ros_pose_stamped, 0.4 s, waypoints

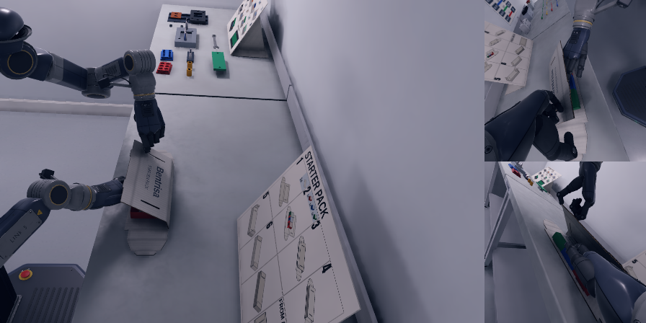R 371 -29 843, 21 19 -96, 71 65 28, 26, tips 55 104 74, 27 142 96, 6 148 108, -18 144 98, -40 123 85. L 419 152 934, -7 19 -98, -32 93 20, 26, tips 16 -18 107, 16 -75 107, 7 -43 75, -10 -40 67, -22 -39 60. Base. Camera 570 -806 1634, 12 78 -61, 99 -7 10
right_pose: {position: {x: 0.3705, y: -0.0288, z: 0.8435}, orientation: {x: 0.400, y: 0.906, z: 0.129, w: 0.058}}
right_gripper: {position: 0.0263}
right_thumb: {thumb_x: 0.0554, thumb_y: 0.1037, thumb_z: 0.0744}
right_index: {index_x: 0.0269, index_y: 0.1424, index_z: 0.0963}
right_middle: {middle_x: 0.0056, middle_y: 0.1477, middle_z: 0.1078}
right_ring: {ring_x: -0.0177, ring_y: 0.1440, ring_z: 0.0984}
right_little: {little_x: -0.0398, little_y: 0.1231, little_z: 0.0850}
left_pose: {position: {x: 0.4191, y: 0.1524, z: 0.9343}, orientation: {x: 0.164, y: -0.981, z: -0.101, w: 0.018}}
left_gripper: {position: 0.0258}
left_thumb: {thumb_x: 0.0163, thumb_y: -0.0183, thumb_z: 0.1067}
left_index: {index_x: 0.0164, index_y: -0.0748, index_z: 0.1072}
left_middle: {middle_x: 0.0066, middle_y: -0.0433, middle_z: 0.0745}
left_ring: {ring_x: -0.0099, ring_y: -0.0403, ring_z: 0.0666}
left_little: {little_x: -0.0217, little_y: -0.0393, little_z: 0.0600}
base: {forward: 0.0000, left: 0.0000, turn_left: 0.000}

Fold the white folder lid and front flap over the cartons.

right_pose: {position: {x: 0.3545, y: -0.0437, z: 0.8529}, orientation: {x: 0.400, y: 0.907, z: 0.117, w: 0.051}}
right_gripper: {position: 0.0246}
right_thumb: {thumb_x: 0.0562, thumb_y: 0.1041, thumb_z: 0.0745}
right_index: {index_x: 0.0269, index_y: 0.1430, index_z: 0.0970}
right_middle: {middle_x: 0.0026, middle_y: 0.1451, middle_z: 0.1107}
right_ring: {ring_x: -0.0180, ring_y: 0.1448, ring_z: 0.0979}
right_little: {little_x: -0.0398, little_y: 0.1233, little_z: 0.0846}
left_pose: {position: {x: 0.4188, y: 0.1527, z: 0.9295}, orientation: {x: 0.164, y: -0.981, z: -0.103, w: 0.018}}
left_gripper: {position: 0.0260}
left_thumb: {thumb_x: 0.0167, thumb_y: -0.0187, thumb_z: 0.1067}
left_index: {index_x: 0.0156, index_y: -0.0761, index_z: 0.1089}
left_middle: {middle_x: 0.0059, middle_y: -0.0435, middle_z: 0.0746}
left_ring: {ring_x: -0.0100, ring_y: -0.0395, ring_z: 0.0660}
left_little: {little_x: -0.0215, little_y: -0.0393, little_z: 0.0601}
